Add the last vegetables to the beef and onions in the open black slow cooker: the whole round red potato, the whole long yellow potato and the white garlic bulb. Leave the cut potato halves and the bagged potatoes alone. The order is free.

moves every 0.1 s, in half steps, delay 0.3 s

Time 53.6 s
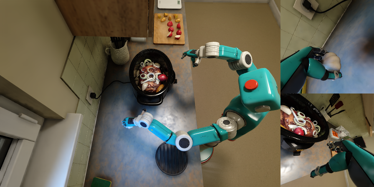C563 R561668380500600500434500575063t510492581i514569582m503570583r492570580l481569568e622657370 L481717313487599502598513483049t511499583i514441583m503438583r491443581l482443572e550698283

L510486502e499490502
L504498500500500500500
hold
L506498501
hold
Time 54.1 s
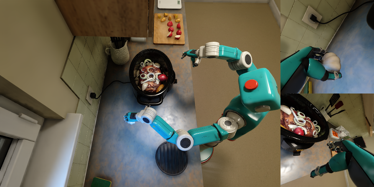C563 R561668380500600500434500575063t510492581i514569582m503570583r492570580l481569568e622657370 L485707315489599503597512478049t511499582i514441583m503439583r491444581l482443572e549693283

hold
L517472510500506500500
L531442523499510497500t498476498i500512500r501504499
L542424538500514496500
L548418550498518495500
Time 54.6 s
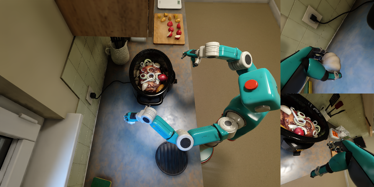C563 R561668380500600500434500575063t510492581i514569582m503570583r492570580l481569568e622657370 L485706316489599502597511478049t511499582i514441583m503439583r491444581l482443572e549693283

L553422558498520495500
L554428566498520495500
L554438574498520495500t501475498
L553452583498520495500
L546476588497520497500
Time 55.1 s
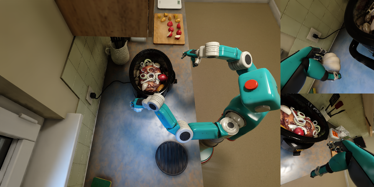C563 R561668381500600500434500575063t510492581i514569582m503570583r492570580l481569568e622657370 L496687328493600503593507463049t509499582i514442583m503439583r491443580l482443572e548686291

L541502586497518497500
L529536568497516497500
L520562544499512497500t502476498i499512499
L514572524501510498500
L510568513499508497500
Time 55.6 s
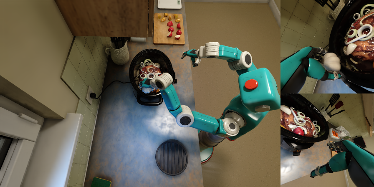C563 R561668381500600500434500575063t510492581i514569582m503570583r492570580l481569568e622657370 L507680351498600500585502447049t509499582i514441583m503438583r491443580l482443572e550678308

L508560506
L505552502500502500500
L506538501
L504526500e499508493
L504512500e501504498
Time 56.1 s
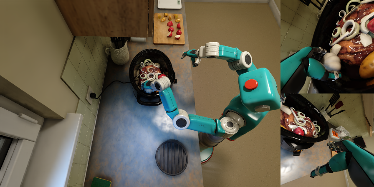C563 R561668380500600500434500575063t510492581i514569582m503570583r492570580l481569568e622657370 L509698356500600500581500441049t511499583i514441583m503439583r492444580l482443572e549689307

Le501500503
Lt499475498r501504500
hold
hold
hold
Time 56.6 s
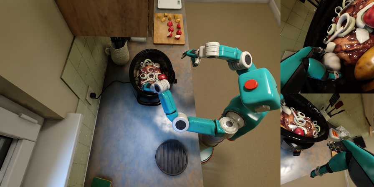C563 R561668380500600500434500575063t510492581i514569582m503570583r492570580l481569568e622657370 L509703356500600500581500441049t511499583i514441583m503439583r492444580l482443572e548693305

hold
L503498497
hold
hold
hold
L503502497t499488500i499506500m500504500r501502500
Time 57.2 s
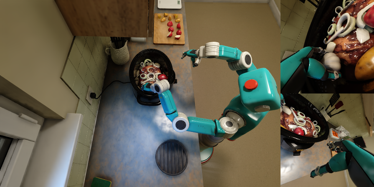C563 R561668380500600500434500575063t510492581i514569582m503570583r492570580l481569568e622657370 L509703356500600500581500441049t511499583i514441583m503439583r492444580l482443572e548693305

L503506497t499500500i500501500m500501500r499500500
Lt500502500i500498500m500498500r500498500l500499500
L505496498t500504500i500496500m500496500r500496500l500497499
L505480498t499505499i500493500m500494500r501487500l500491496
L504462500t499505499i500493499m500495500r500489500l500491496
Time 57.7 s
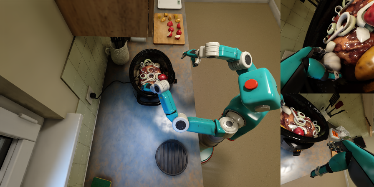C563 R561668380500600500434500575063t510492581i514569582m503570583r492570580l481569568e622657370 L509704356500600500581500441052t511501582i514440583m503438583r491443580l482443572e548693304

L504446502t499503500r500493500
L506430501i500498500
L508414497
L511406490
L533418471
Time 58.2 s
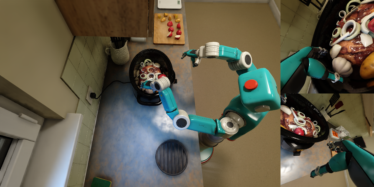C563 R561668380500600500434500575063t510492581i514569582m503570583r492570580l481569568e622657370 L509695356500600500581500441064t510507582i514432582m503432583r492431580l482433568e548689307

L555436450
L567454438e490496448
L570470435e491500441
L567482442e495498441
L559490450e499492447
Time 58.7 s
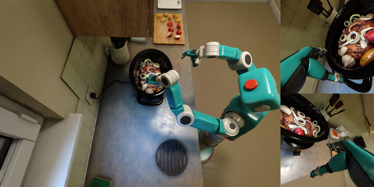C563 R561668380500600500434500575063t510492581i514569582m503570583r492570580l481569568e622657370 L516674349499600500581500441064t510507582i514431582m503431583r492431580l482433568e550677308

L551494459e503494449
L540498469e504494460
L525500483e503496477
hold
hold
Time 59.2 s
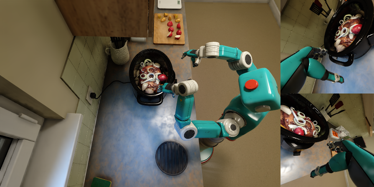C563 R561668380500600500434500575063t510492581i514569582m503570583r492570580l481569568e622657370 L531671335499600500581501441064t510507582i514431582m503431583r492431580l482433568e549676292

hold
hold
hold
hold
hold
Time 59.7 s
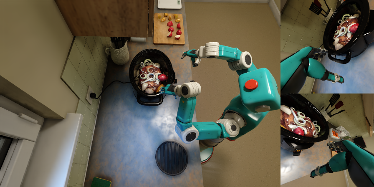C563 R561668380500600500434500575063t510492581i514569582m503570583r492570580l481569568e622657370 L533671334500600500581500441064t510507582i514431582m503431583r492431580l482433568e550675289

hold
hold
hold
hold
